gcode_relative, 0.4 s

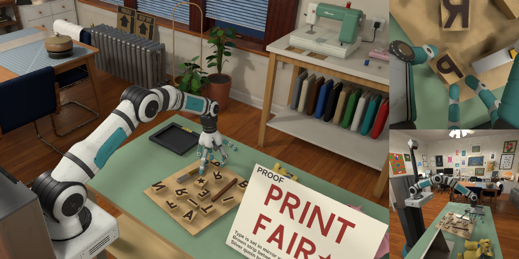R 748 -31 35, -2 -16 -99, 8 98 -17, 53, tips 0 -51 146, 111 -36 129, 16 22 147, -16 22 147, -111 -36 129. Base. Camera -292 -750 1044, 65 52 -56, 63 -78 1

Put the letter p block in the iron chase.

G91 G1 X0.1 Y0.3 Z-6.6 A0.0 B0.0 C0.0 S50.7
M100 (thumb) 0.0 5.0 0.0
M100 (middle) -1.9 -2.5 0.0
M100 (ring) 1.9 -2.5 0.0
